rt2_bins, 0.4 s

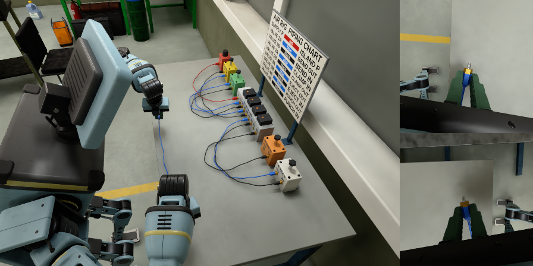R 408 -267 86, 5 -25 -97, -98 -19 0, 14. L 392 290 86, 5 25 -97, 99 -17 0, 14. Base. Camera 388 -548 861, 16 66 -74, 97 -23 0

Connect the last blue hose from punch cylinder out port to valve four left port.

0 128 128 128 128 128 128 255 128 128 128 128 128 128 254 148 136 128
